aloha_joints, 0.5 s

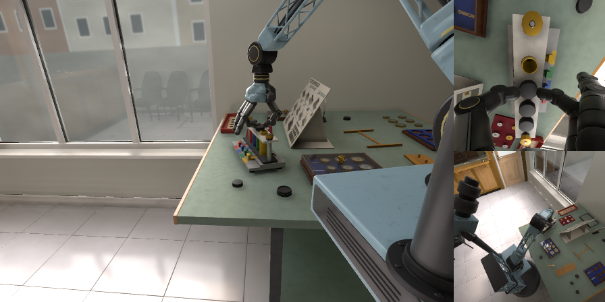R joints 0 39 23 96 -17 49 -66, 735 203 140, 0 3 -100, -8 100 3, 28, tips 0 -28 158, 30 99 175, 0 23 160, -30 94 177. Torso joints 528. Base. Camera -233 431 441, 92 -9 -38, -11 -99 -5
[0.008, 0.672, 0.406, 1.670, -0.290, 0.851, -1.145, 0.18, 0.000, -0.028, 0.158, 0.030, 0.099, 0.175, 0.000, 0.023, 0.160, -0.030, 0.094, 0.177, 0.528, 0.000, 0.000, 0.000]

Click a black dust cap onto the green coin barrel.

[0.010, 0.680, 0.408, 1.670, -0.296, 0.846, -1.158, 0.19, 0.000, -0.029, 0.158, 0.030, 0.099, 0.175, 0.000, 0.024, 0.160, -0.030, 0.094, 0.177, 0.528, 0.000, 0.000, 0.000]
